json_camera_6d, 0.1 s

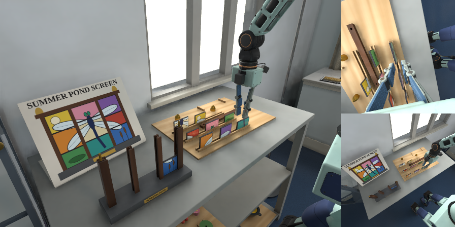R 289 -8 872, 3 89 45, 59 35 -73, 22. Base. Camera 504, -3 -89 -46
{"arm": {"position": [0.289, -0.008, 0.872], "rotation": [0.808, -0.288, 0.515, 0.589, 0.347, -0.730], "gripper": 0.022}, "base": [0.000, 0.000, 0.000]}

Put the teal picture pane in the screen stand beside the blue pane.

{"arm": {"position": [0.294, -0.008, 0.879], "rotation": [0.808, -0.289, 0.514, 0.589, 0.348, -0.730], "gripper": 0.022}, "base": [0.000, 0.000, 0.000]}
